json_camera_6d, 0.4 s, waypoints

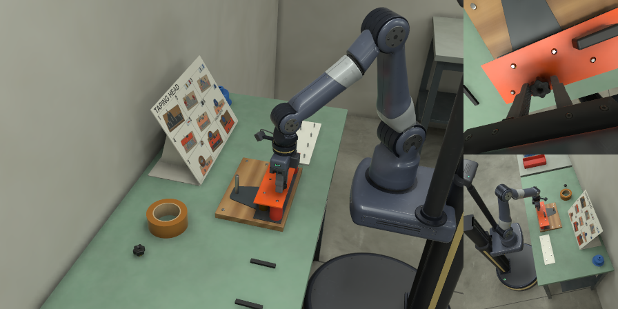R 147 88 1417, 0 82 57, 37 -53 76, 36. Base. Camera 997, -1 -81 -58
{"arm": {"position": [0.147, 0.088, 1.417], "rotation": [-0.927, -0.210, 0.309, 0.374, -0.529, 0.762], "gripper": 0.036}, "base": [0.000, 0.000, 0.000]}

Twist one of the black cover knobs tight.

{"arm": {"position": [0.146, 0.088, 1.417], "rotation": [-0.931, -0.204, 0.304, 0.366, -0.530, 0.765], "gripper": 0.000}, "base": [0.000, 0.000, 0.000]}
